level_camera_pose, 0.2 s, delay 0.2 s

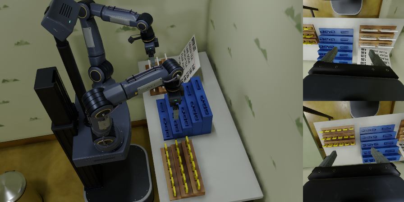R 15 1019 844, 0 100 0, -13 0 99, 110. L -76 1046 1204, 11 99 -5, -6 5 100, 100. Base. Camera 1370, -6 75 65, 100 8 0
R504755461500600500487500599110 L481761551511599495494505600100 B500500500

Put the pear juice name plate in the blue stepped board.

L477778568527595487507512599031
